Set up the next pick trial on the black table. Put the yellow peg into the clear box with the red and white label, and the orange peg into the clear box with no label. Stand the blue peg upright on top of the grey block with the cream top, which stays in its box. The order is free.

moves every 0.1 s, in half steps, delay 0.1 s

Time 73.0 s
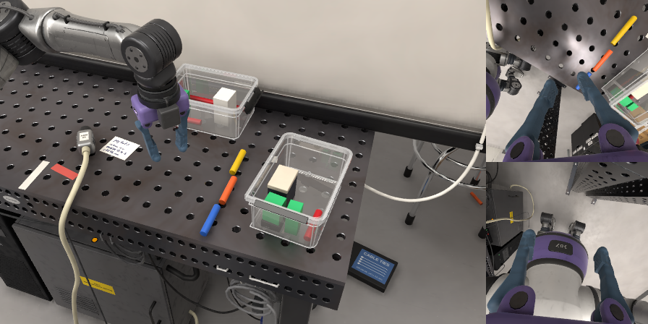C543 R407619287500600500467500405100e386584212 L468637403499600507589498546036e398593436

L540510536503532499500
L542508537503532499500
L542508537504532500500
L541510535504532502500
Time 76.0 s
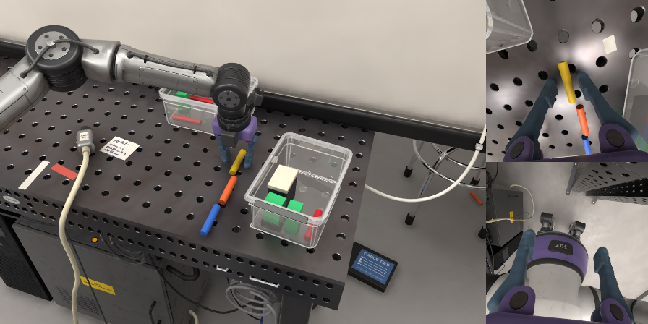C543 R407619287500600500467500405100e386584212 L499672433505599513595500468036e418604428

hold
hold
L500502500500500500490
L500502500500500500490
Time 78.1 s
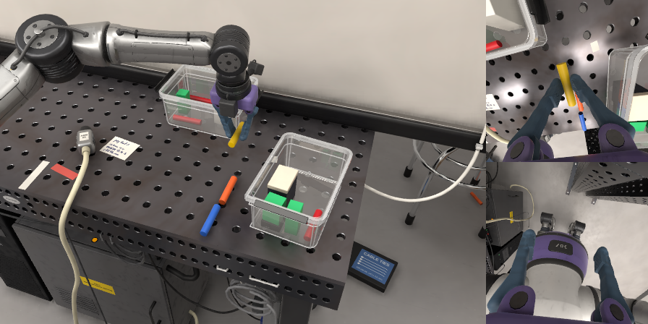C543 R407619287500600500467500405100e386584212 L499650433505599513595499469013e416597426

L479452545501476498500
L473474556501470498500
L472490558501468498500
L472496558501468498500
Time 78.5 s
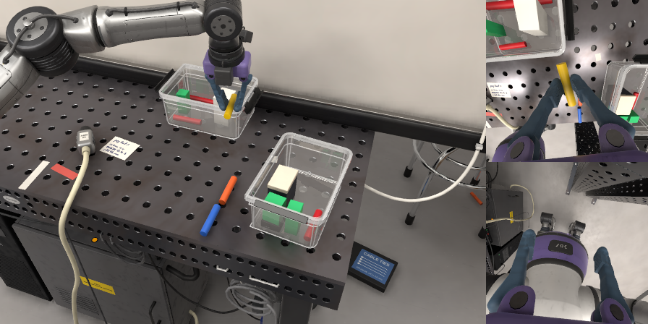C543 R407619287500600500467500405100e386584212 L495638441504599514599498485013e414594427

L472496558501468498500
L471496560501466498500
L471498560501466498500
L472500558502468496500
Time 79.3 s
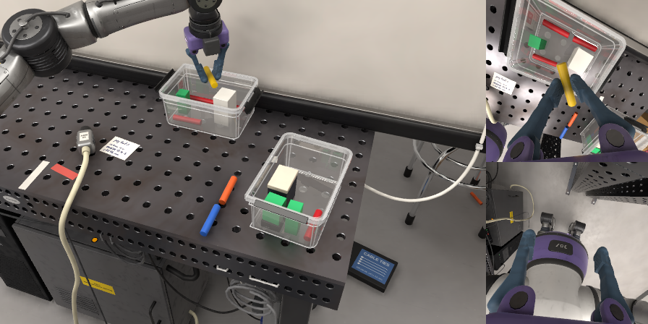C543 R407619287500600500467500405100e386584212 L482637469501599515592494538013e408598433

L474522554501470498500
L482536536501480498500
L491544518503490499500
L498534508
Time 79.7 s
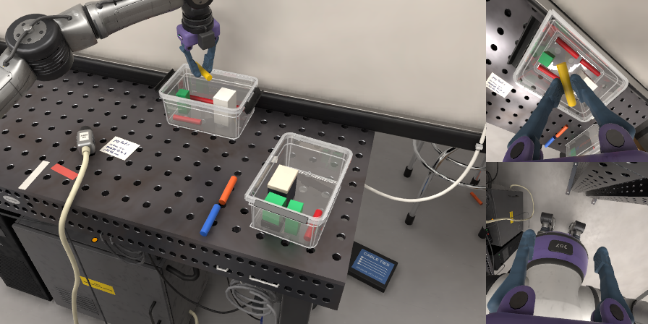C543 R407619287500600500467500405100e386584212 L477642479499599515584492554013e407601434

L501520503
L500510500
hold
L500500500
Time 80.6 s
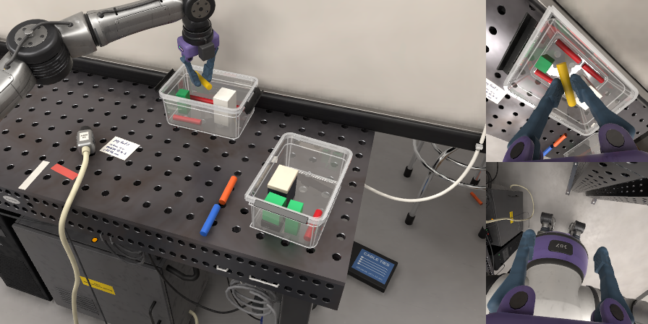C543 R407619287500600500467500405100e386584212 L477649480499599516583492555013e406605437

L500534500
L500544500498498499500
L500552500
L500554500500500500500e492518507
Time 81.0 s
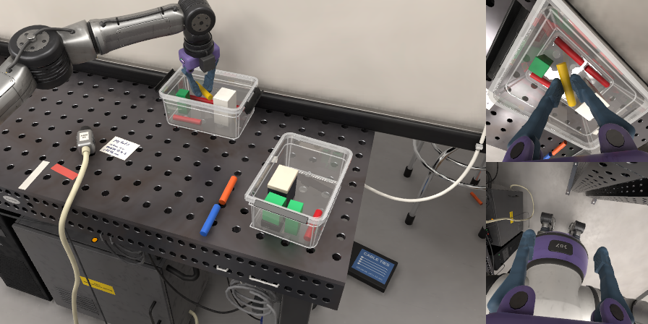C543 R407619287500600500467500405100e386584212 L477657480499599516582492556013e405608438

L500552500
L500544500
L500536500
L500524500
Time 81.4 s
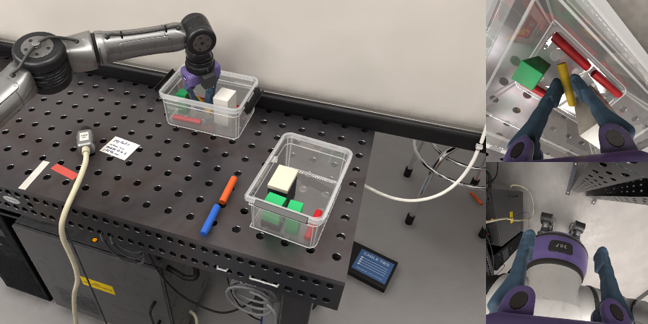C543 R407619287500600500467500405100e386584212 L477669480499599516583492556013e404613440

L500514500
hold
hold
hold
L500500500500500500514
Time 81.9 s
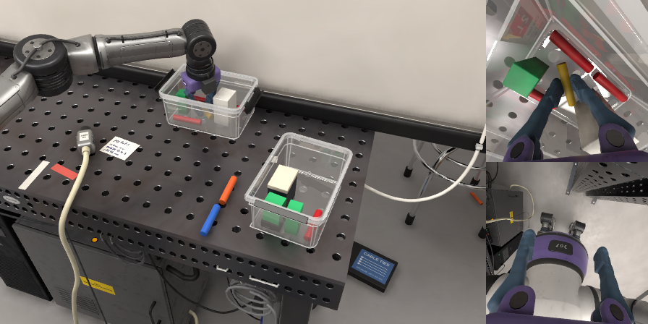C543 R407619287500600500467500405100e386584212 L477670480499599516583492556013e404614440

L500500500500500500511
hold
hold
hold
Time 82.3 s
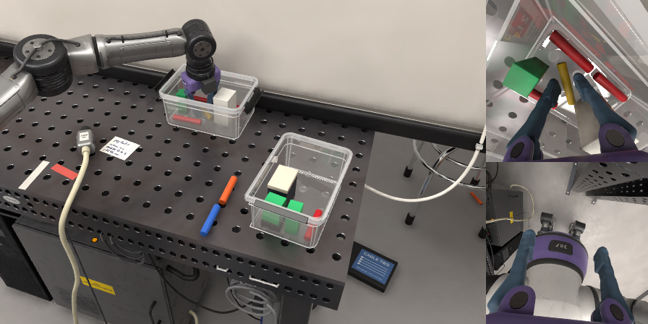C543 R407619287500600500467500405100e386584212 L477670480499599516583492556024e404614440

hold
L500482500
L500462500
L498438499
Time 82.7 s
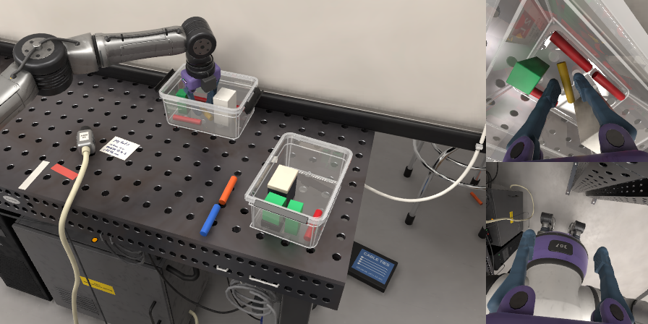C543 R407619287500600500467500405100e386584212 L477666480499599516583492556024e404612439

L499422497
L501414494
L500418491
L500440491
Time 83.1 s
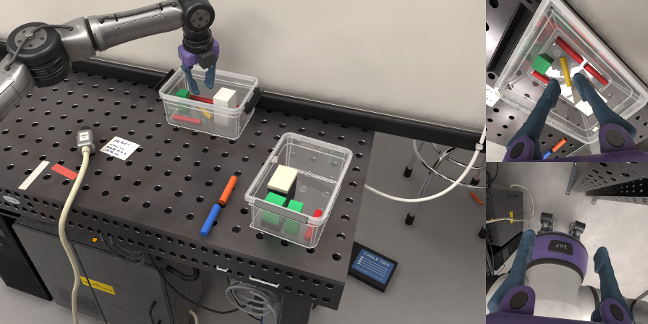C543 R407619287500600500467500405100e386584212 L477651479499599516583492556024e404606438

L501464494
L500486496
hold
L500500500
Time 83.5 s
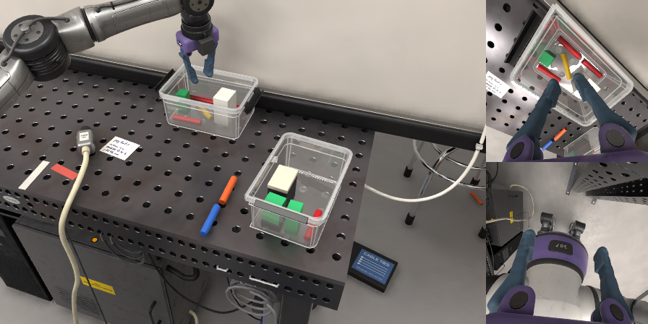C543 R407619287500600500467500405100e386584212 L477644478499599516583492556024e405602436

hold
L501500498500502500510
L504498488502506501500
L507498474502510501500
L510496454502516501500
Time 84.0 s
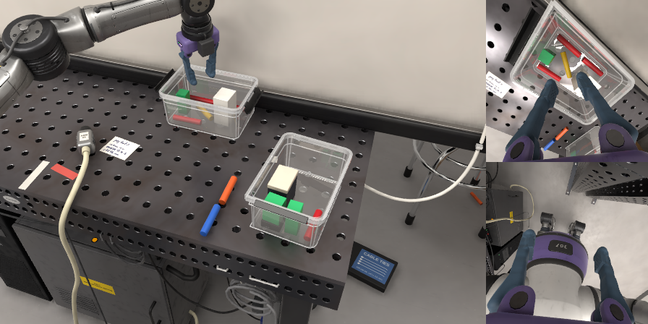C543 R407619287500600500467500405100e386584212 L477643475499599517585492552034e404602436

L513496435503524504500
L514496424504530505500
L517496419503530504500
L518494417503530504500
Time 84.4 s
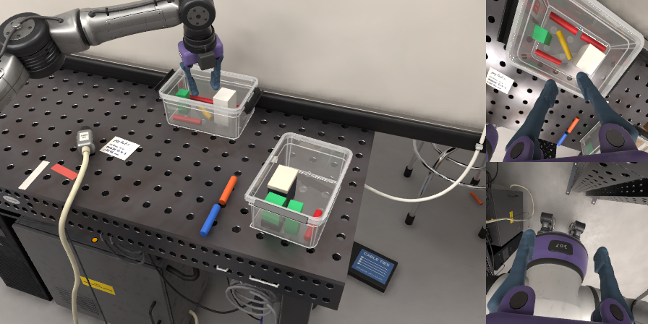C543 R407619287500600500467500405100e386584212 L481642459501598520594493533034e402601437

L518494417503532504500
L520494418503532504500
L520494418503532504500
L518494417503532504500
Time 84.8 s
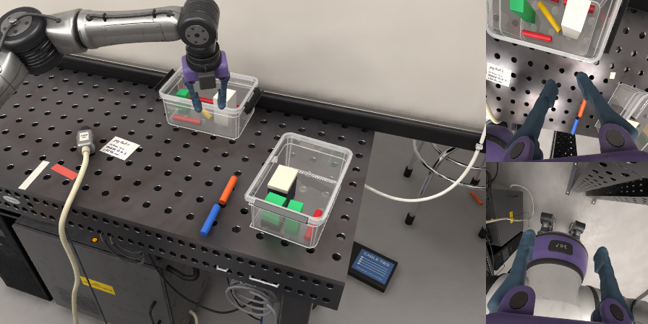C543 R407619287500600500467500405100e386584212 L485641442503597523599495512034e403598435

L519494415501532503500
L519496415503532504500
L518502417503530504500
L519514420501528503500
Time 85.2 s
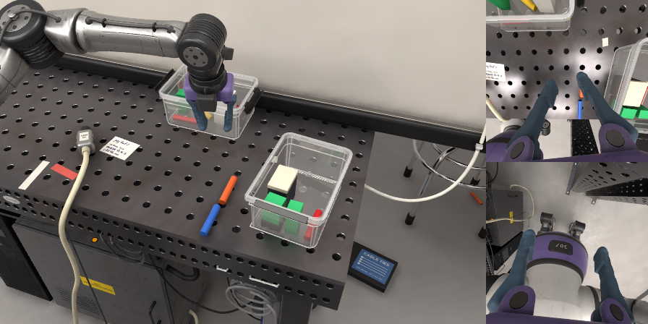C543 R407619287500600500467500405100e386584212 L489640421506597525599498484034e409591428

L517530428501526503500
L513554444502518501500
L510570460500510500500
L506572476
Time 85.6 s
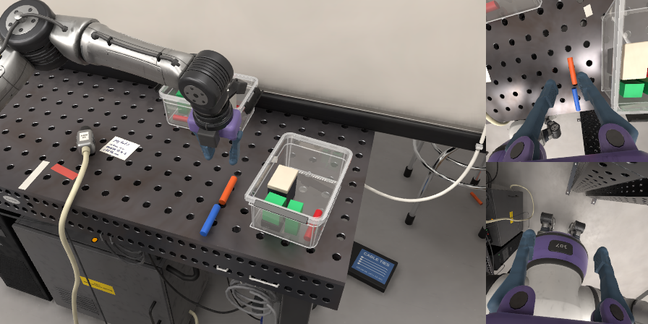C543 R407619287500600500467500405100e386584212 L492649409508596525596500471034e413590425

L504564484498502499500
L502544492
L502526496
L501512498
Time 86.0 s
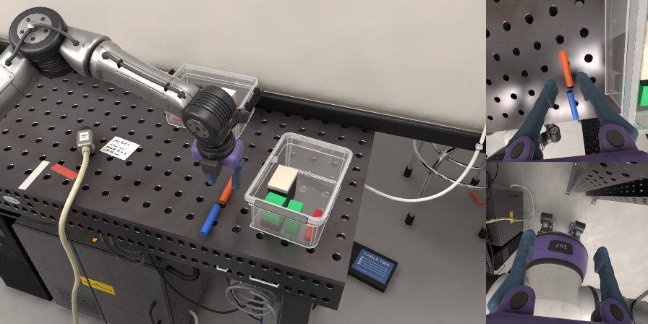C543 R407619287500600500467500405100e386584212 L493662405508597525595500469034e416594424

hold
hold
L500502500
L500508500
L500514500500502500500
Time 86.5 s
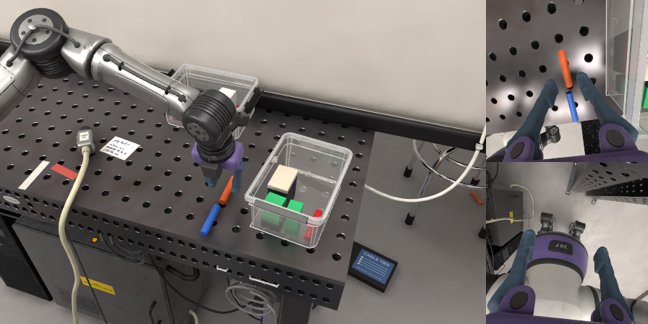C543 R407619287500600500467500405100e386584212 L493663405508597524595500469034e416594424

L499520502
L499526502
L500530500500502500500
L500528500
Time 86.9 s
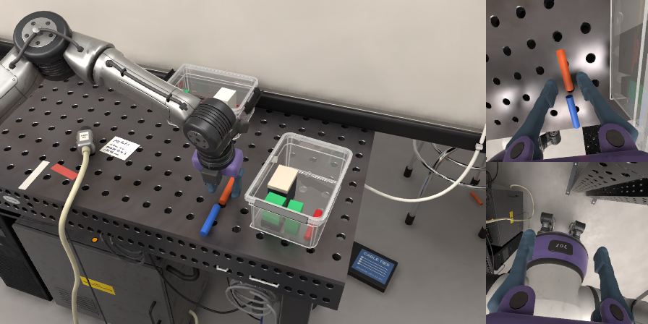C543 R407619287500600500467500405100e386584212 L493669406508597524595500468034e417596424

L500520500
L500514500
L500508500
hold
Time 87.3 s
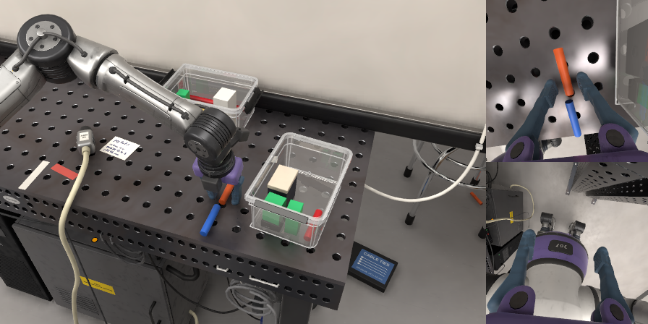C543 R407619287500600500467500405100e386584212 L493672406509597524595500467034e418597424

hold
L500502500500500500490
L500502500500500500466
hold
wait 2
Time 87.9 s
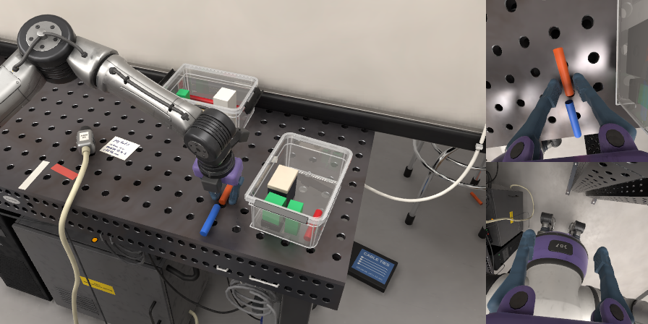C543 R407619287500600500467500405100e386584212 L493672406509597524595500467014e418597424

hold
hold
hold
L500488500
L500476500
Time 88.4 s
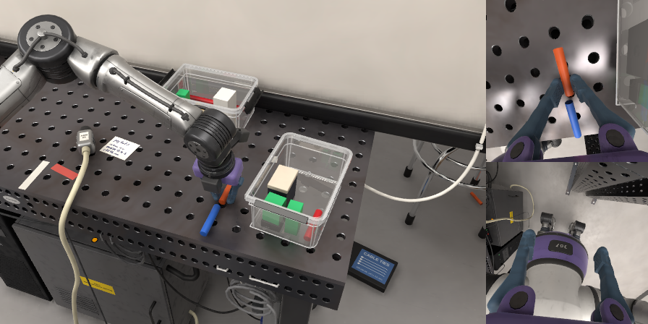C543 R407619287500600500467500405100e386584212 L493672406509597524595500467013e418597424

L500460500
L500446500
L500430500
L500420500
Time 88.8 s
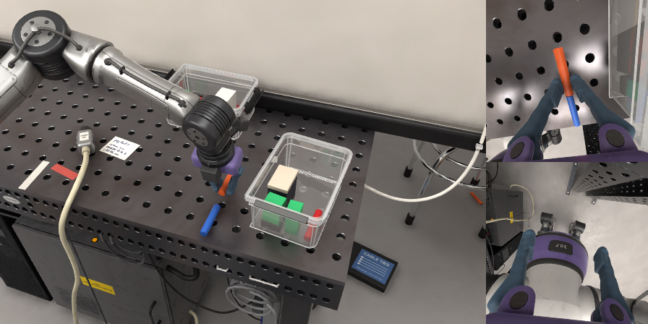C543 R407619287500600500467500405100e386584212 L493664406509597524595499467013e416594425

L503416499502502501500
L506420501502506501500
L521432502502514501500
L537450503503522499500
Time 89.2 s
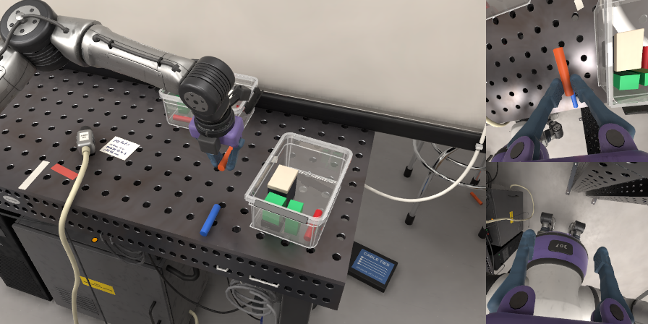C543 R407619287500600500467500405100e386584212 L494643406510597524593500464013e415588422

L546474502505528498500
L550492503505532498500
L550500503504532497500
L549502505504532497500
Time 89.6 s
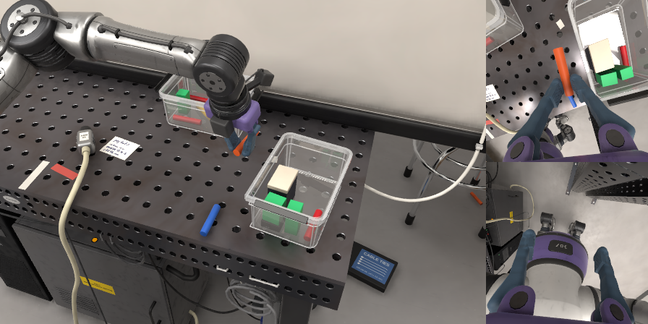C543 R407619287500600500467500405100e386584212 L503638406514596525585501447013e419587417

L550502503505532498500
L550502503505532498500
L550502503504532497500
L548502502503532499500
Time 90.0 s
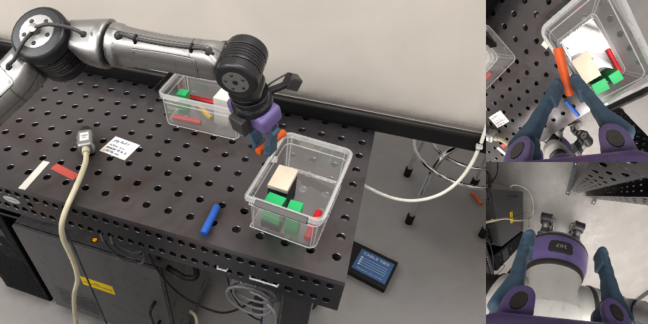C543 R407619287500600500467500405100e386584212 L514639407521595523569503428013e424589412

L549502501503532499500
L550504503505532498500
L552510504504530497500
L554518505504530497500
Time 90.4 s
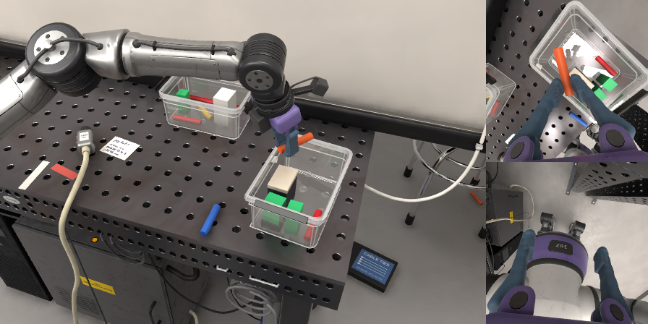C543 R407619287500600500467500405100e386584212 L525639407526594520549505413013e431592406

L545530505504522497500
L533536506503512499500
L521528504501506498500
L512518502501504498500
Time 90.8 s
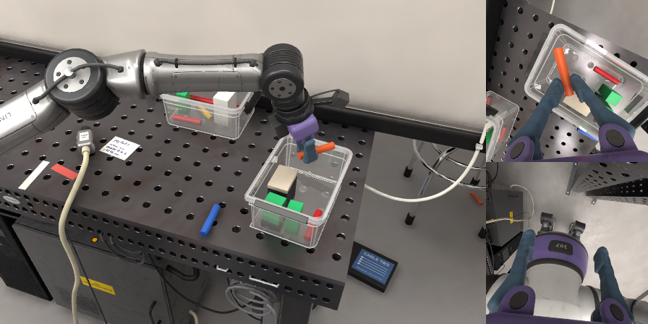C543 R407619287500600500467500405100e386584212 L535646408530594517533506406013e439601398

L504508500
hold
L500500500
hold
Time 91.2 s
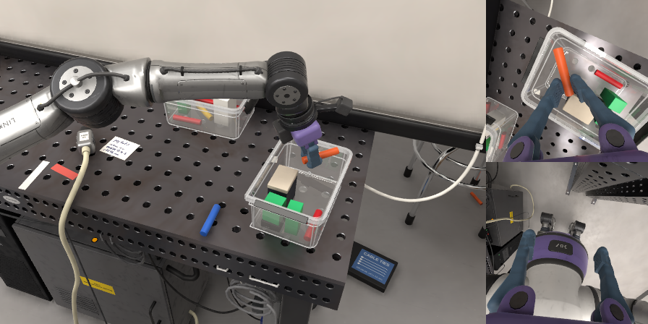C543 R407619287500600500467500405100e386584212 L537648408531594517532506406013e439602398

hold
L500504500
L500508500
L500516500
L500522500
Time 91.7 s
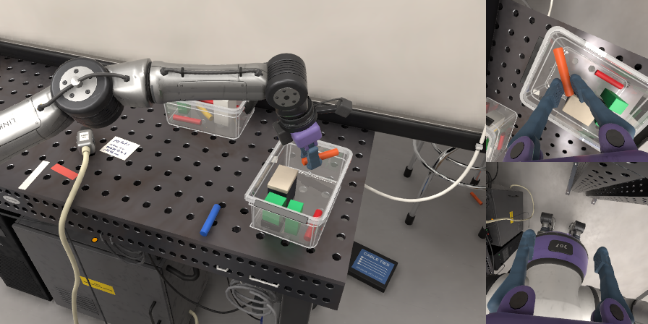C543 R407619287500600500467500405100e386584212 L537649408531594517532506406013e439602398

L500528500
L500532500
L502534501
L501534503
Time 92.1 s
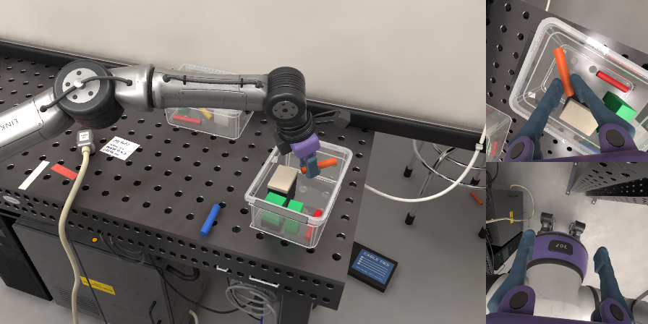C543 R407619287500600500467500405100e386584212 L537657408531594517532506406013e439605400

L500534500
L500534500e501502498
L502534501e505500491
L501532498e507500490
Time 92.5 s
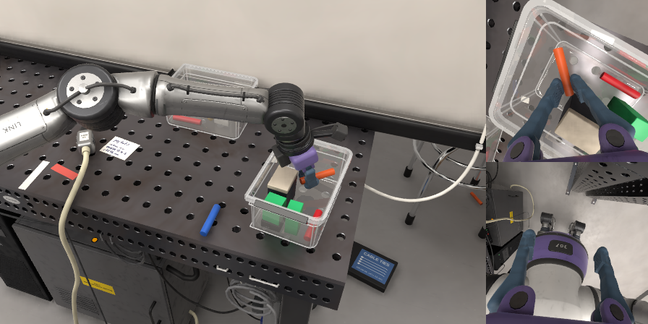C543 R407619287500600500467500405100e386584212 L537664409531594517532506406013e439606400

L501528498e506498489
L500522500e503496490
L500514500e504500493
L500508500e502500496
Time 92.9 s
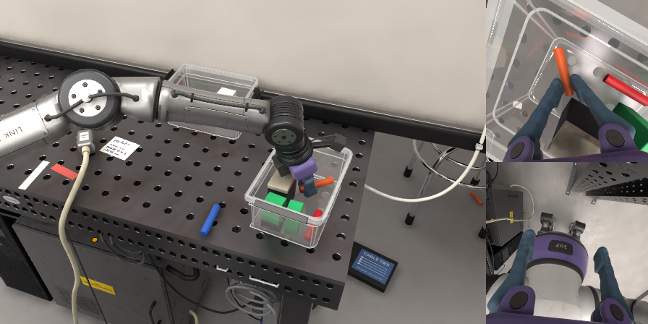C543 R407619287500600500467500405100e386584212 L537670408531594517532506406013e441606397

hold
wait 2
L500500500500500500515
L500500500500500500511
hold
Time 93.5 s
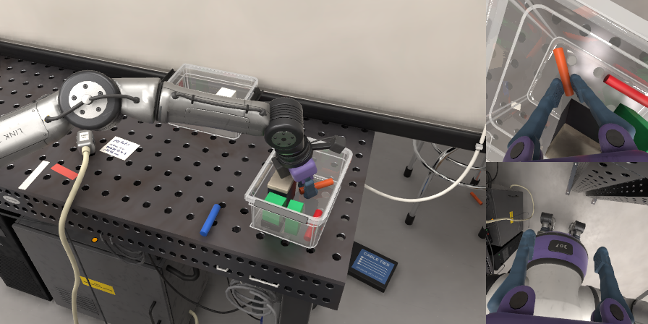C543 R407619287500600500467500405100e386584212 L537670408531594517532506406013e441605397

hold
hold
hold
hold
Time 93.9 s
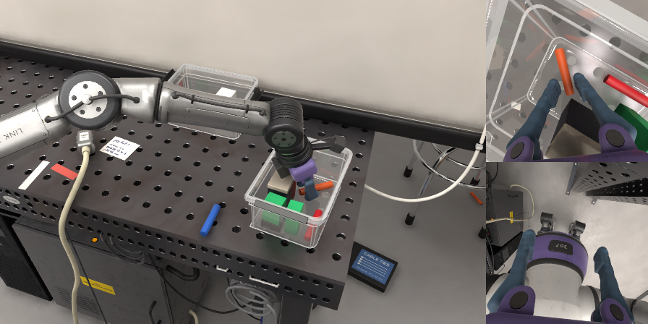C543 R407619287500600500467500405100e386584212 L537670408531594517532506406024e441605397

hold
L500490500
L499478502
L498462499
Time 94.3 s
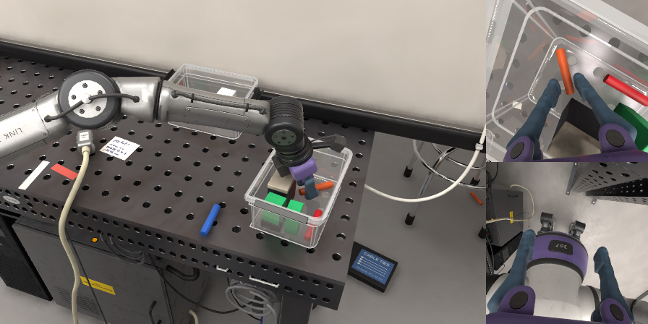C543 R407619287500600500467500405100e386584212 L537668409531594517532506406024e440605397

L498454499
L498450499
L498450499
L498450499
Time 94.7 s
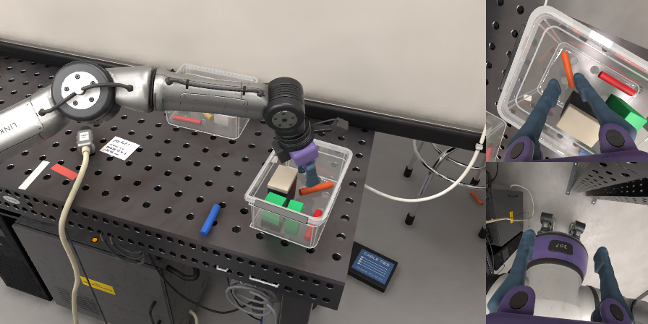C543 R407619287500600500467500405100e386584212 L537657408531594517532506406024e439601397

L494450499
L488450496
L486454497
L488466498
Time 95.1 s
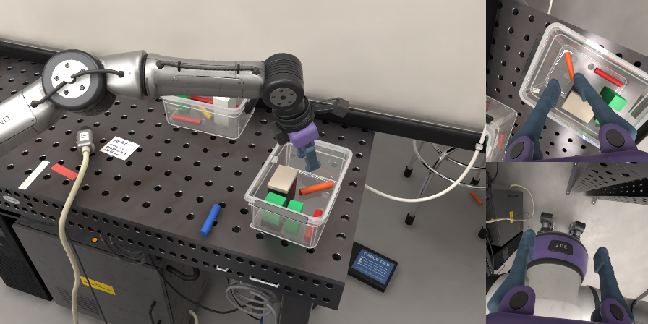C543 R407619287500600500467500405100e386584212 L534646408531594517532506406024e437595397

L494480499
hold
hold
L498500499
